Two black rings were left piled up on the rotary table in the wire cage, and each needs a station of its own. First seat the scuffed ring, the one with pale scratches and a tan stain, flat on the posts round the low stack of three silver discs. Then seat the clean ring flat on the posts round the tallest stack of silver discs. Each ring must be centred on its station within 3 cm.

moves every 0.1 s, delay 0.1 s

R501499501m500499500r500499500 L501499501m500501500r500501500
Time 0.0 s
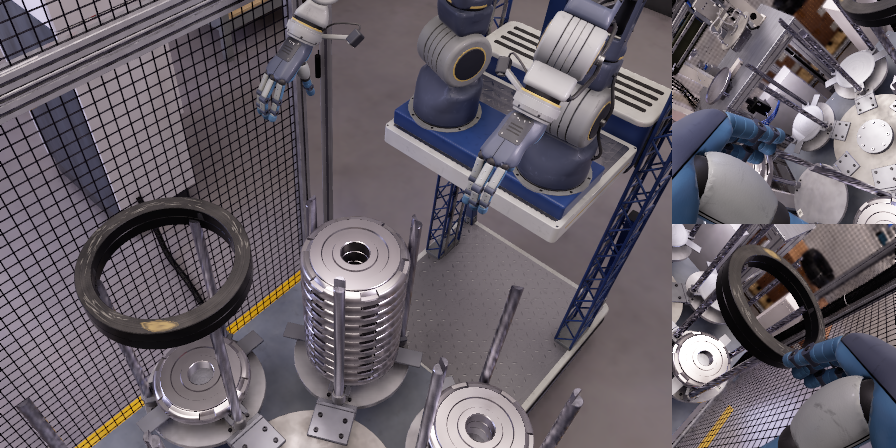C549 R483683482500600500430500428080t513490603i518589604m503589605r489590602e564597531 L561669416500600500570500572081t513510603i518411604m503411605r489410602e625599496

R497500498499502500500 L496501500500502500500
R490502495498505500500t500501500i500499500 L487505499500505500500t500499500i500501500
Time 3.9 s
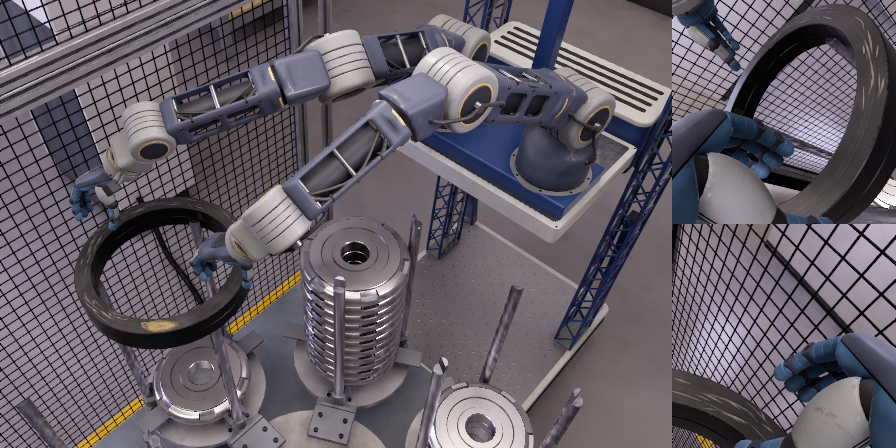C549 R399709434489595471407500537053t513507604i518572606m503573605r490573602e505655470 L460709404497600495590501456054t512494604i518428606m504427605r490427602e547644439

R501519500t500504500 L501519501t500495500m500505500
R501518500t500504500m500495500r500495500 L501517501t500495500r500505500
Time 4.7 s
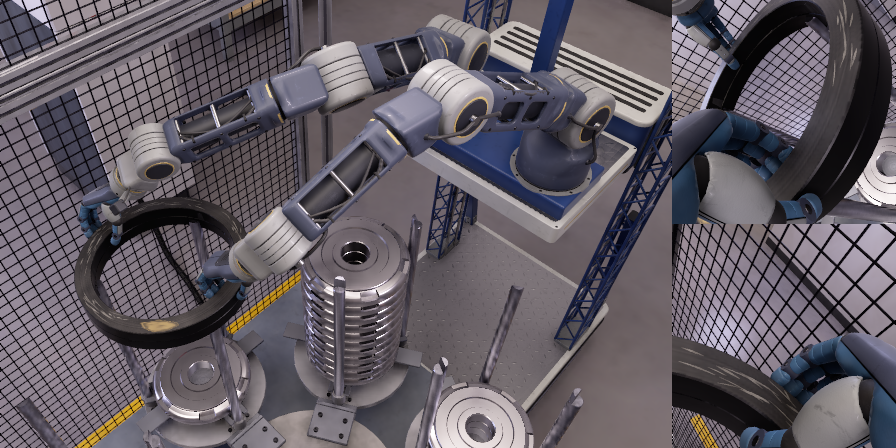C549 R399719434489595471407500537036t513516604i518564605m503566605r490567602e504660468 L460720404497600495590500456027t513477603i518439605m504435604r490433602e545647437

Rt499508501i500490501m500489501r500488500 Lm500511500r500512500
Rr500488500 Lm500512500r500512500
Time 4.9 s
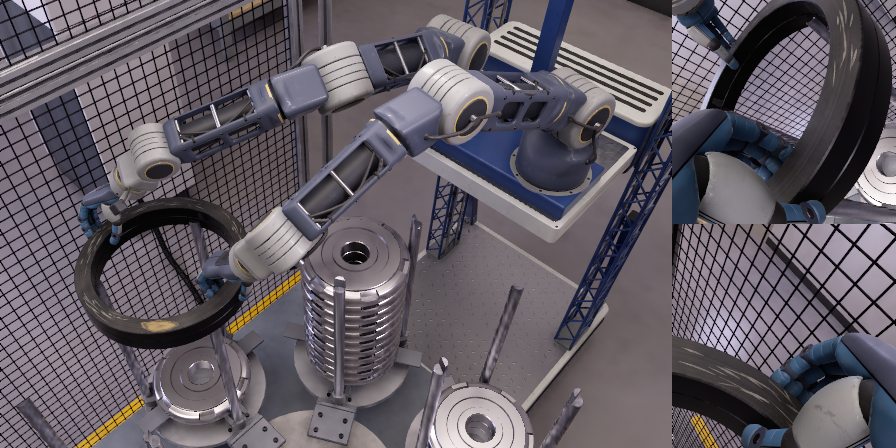C549 R399719434489595471407500537035t513517604i518564605m503564605r490566602e505660468 L460720404497600496590500456035t512483605i518436606m504435605r490434602e545647437

Rt500510500i500496500m500488500r500488500 Lm500512500r500504500
Rt501507498i500497499m500500499r500497500 Lt501483496i500509498m500502498r500503499
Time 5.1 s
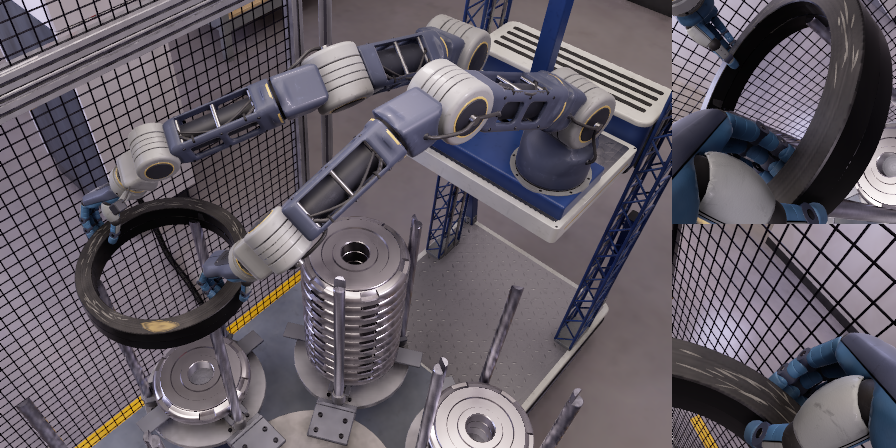C549 R399719434488595471407500537024t512521605i518558606m503558606r490557602e504660468 L460720404497600496590501456031t512483605i518436606m504443606r490441603e545647437

Rt503524491i499489496m500497497r500496499 Lt503468488i499518495m500504496r500505498
Rt505537481i499481492m501493495r500500499 Lt505458480i499524492m500508494r500507498
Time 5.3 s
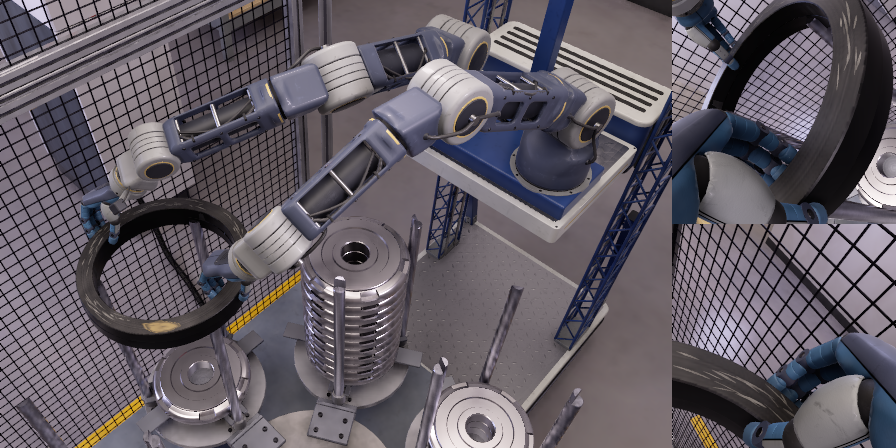C549 R399719434488595471407500537024t512520606i518558606m503556607r490554603e505659468 L460720404497600496590501456029t512482605i518438605m504445606r490442602e545648437

Rt505539479i499478491m501490495r500496498 Lt505463482i499518494m500511495
R501497501t505539479i499476490m501487495r501493497 L501497501t505463482i500519494m500514495
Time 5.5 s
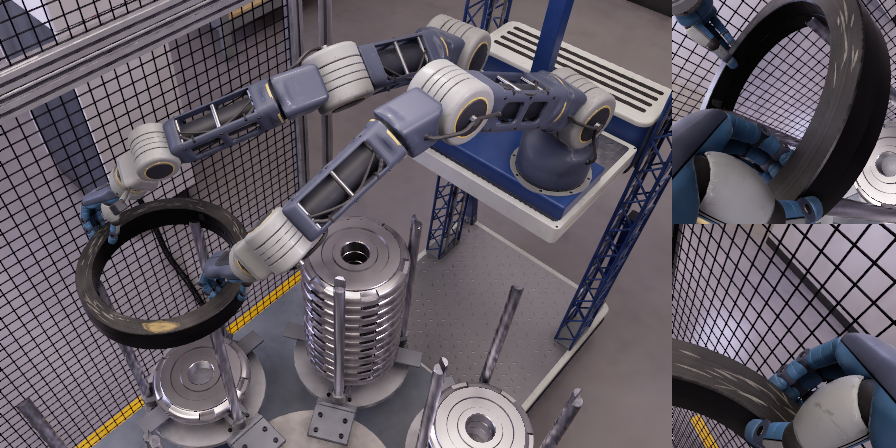C549 R399719434489595471407500537022t513523604i517557605m503557605r489555603e505660468 L460720404497600495590500455023t512478604i517443604m503443605r489441602e545648437

R501491501t505538480 L501491501r501509497
R501485501i501475491r501493498 L501485501i500519493
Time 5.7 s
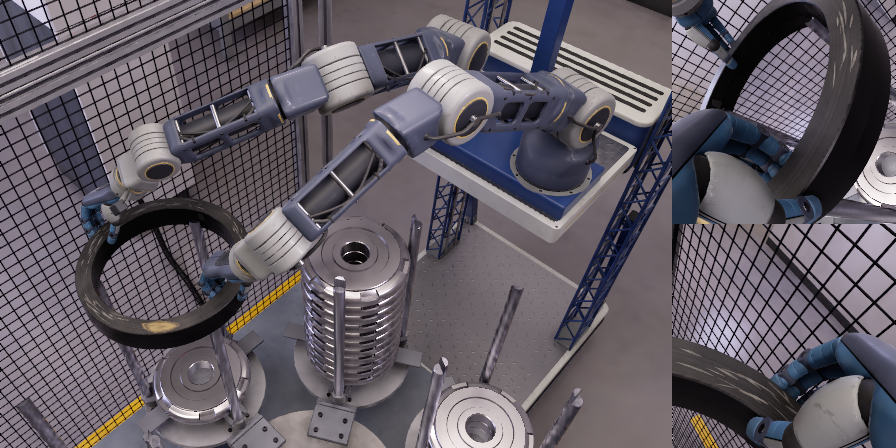C549 R399719434489595472407500537021t513524604i516558605m504558605r489555602e505660468 L460720404497600496589500455022t512478604i517443604m503443605r489441602e545648437

R500480501 L501480500m501513495
R501480501 L501480500
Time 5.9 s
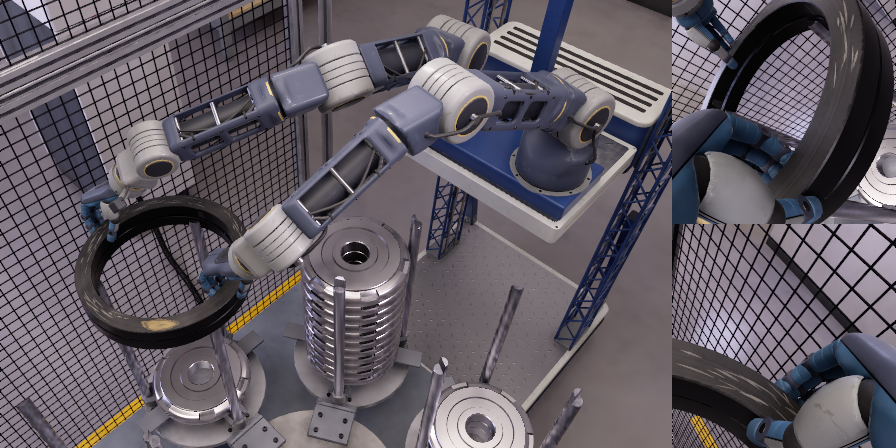C549 R399717434489595471407500537021t512523604i512557605m503557605r490555602e505658468 L460718404497600496589500455022t512478604i517444604m503444605r489441602e546647437

R501486502500501500500 L501487501500499500500
L501494501
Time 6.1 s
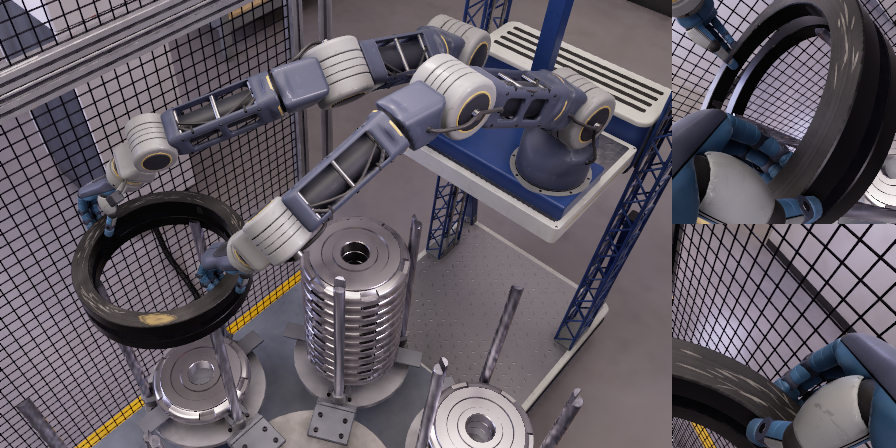C549 R399713434489595471407500537021t512523604i513557605m503557605r490555602e505657469 L460714404497600496589500455022t512478604i516444604m503444605r490441602e546645438

hold
hold
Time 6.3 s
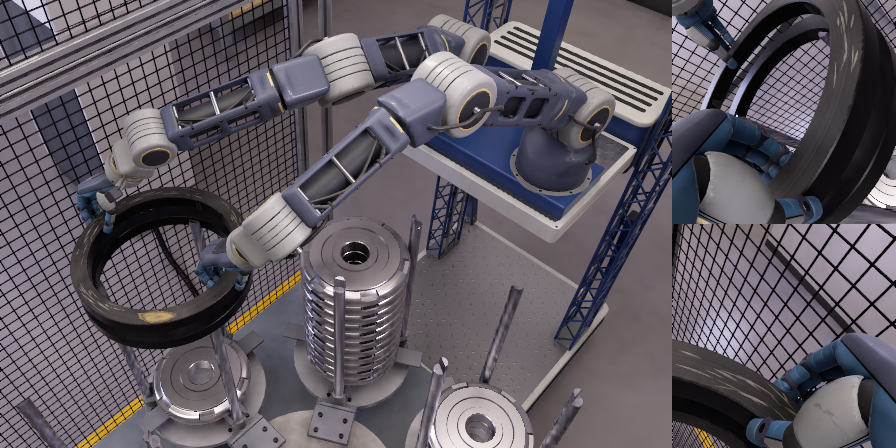C549 R399712434489595471407500537021t512523604i513557605m503557605r490555602e505657469 L460713404498600496590500455022t512478604i516444604m503444605r490441602e546645438

hold
hold
Le505501491
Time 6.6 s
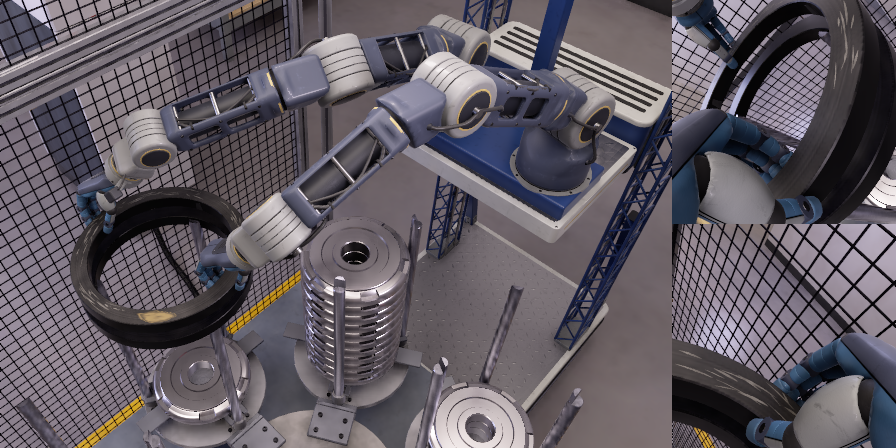C549 R399712434488595471407500537021t512523604i513557605m503557605r490555602e505657469 L460713404498600496590500455022t512478604i516444604m503444605r490441602e546645438

Rt505539479m500488496r500494498 Le509502485
Le510502485
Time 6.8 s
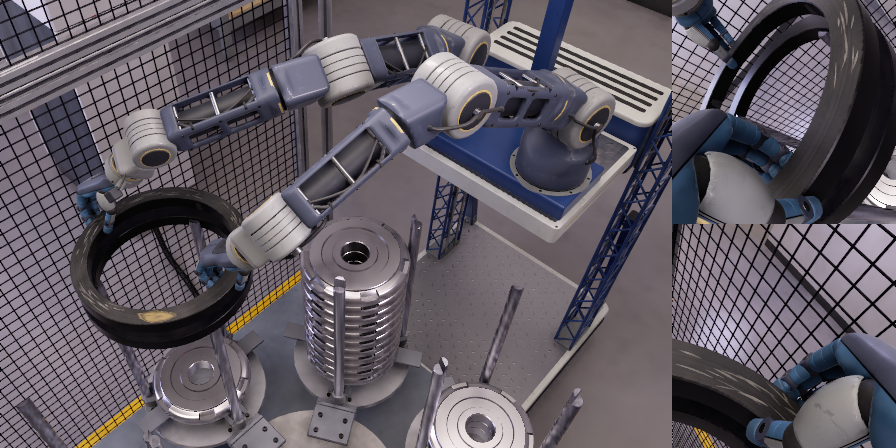C549 R399712434488595471407500537021t512523604i513557605m503557605r490555602e505657469 L460713404498600496589500455022t512478604i516444604m503444605r490441602e547645437

R501497501 Le508503486
Le508504486
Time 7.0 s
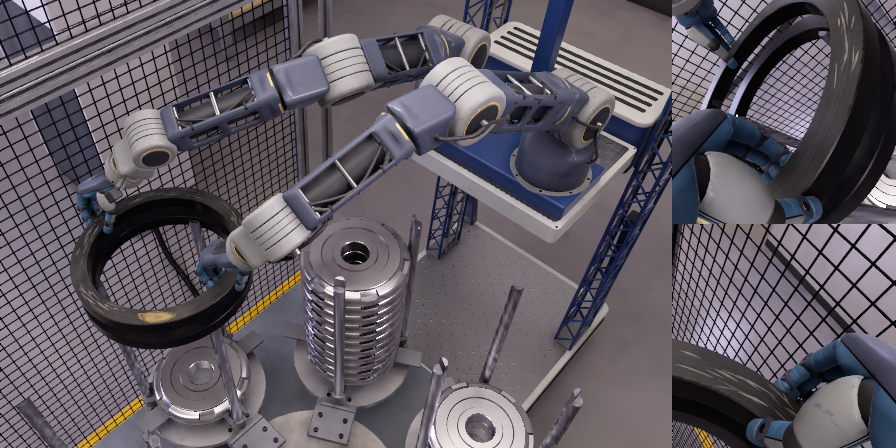C549 R399712434488595471407500537021t512523604i513557605m503557605r489555602e505657469 L460713404498600496590500455022t512478604i516444604m503444605r490441602e549645434

Le508505487
Le507506487
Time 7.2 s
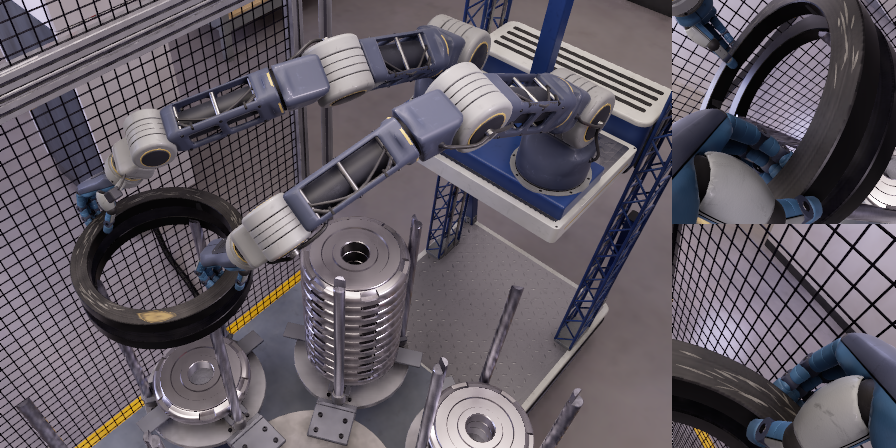C549 R399712434488595471407500537021t512523604i513557605m502557605r489555602e505657469 L460713404498600496590500455022t512478604i516444604m503444605r490441602e551646431

Le507507487
Le507508486
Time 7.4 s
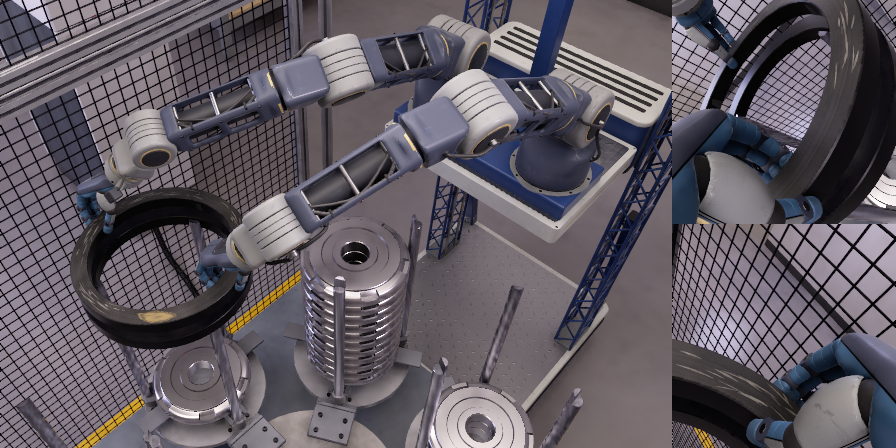C549 R399712434488595471407500537021t512523604i513557605m502557605r489555602e505657469 L460713404498600496590500455022t512478604i516444604m503444605r490441602e553647428

Rt504539479i504475490 Le507509486
R504498501 L504497500e508506488
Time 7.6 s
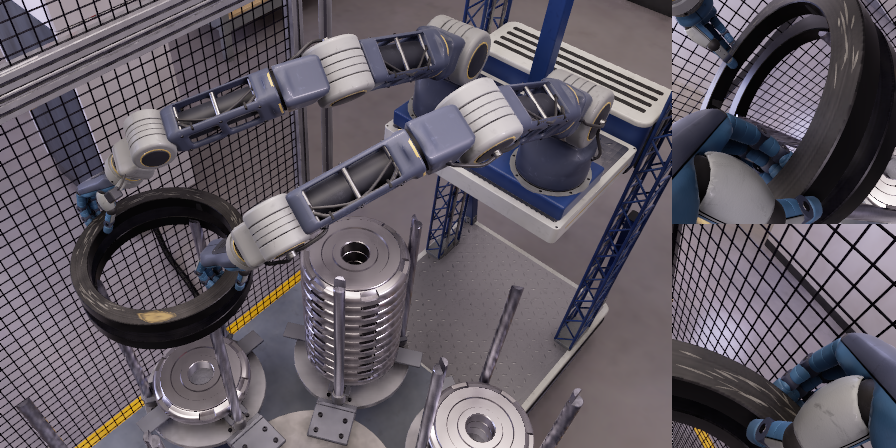C549 R399712434488595471407500537021t512523604i513557605m502557605r489555602e505657469 L460713404498600496590500455022t512478604i516444604m503444605r490441602e555649425

R513498498 L513497498500499500500e513496490
R524497494 L525496496499498500500
